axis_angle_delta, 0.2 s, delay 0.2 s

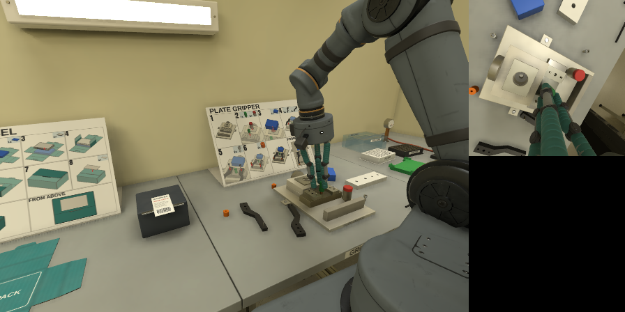R 439 -208 917, -6 -18 -98, -30 -94 19, 19. Base. Camera -21 238 1222, 88 -34 -34, -38 -93 -4

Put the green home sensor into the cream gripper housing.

position: 0.0 0.0 -0.5; gripper: 1.6
base: 0.0 0.0 0.0
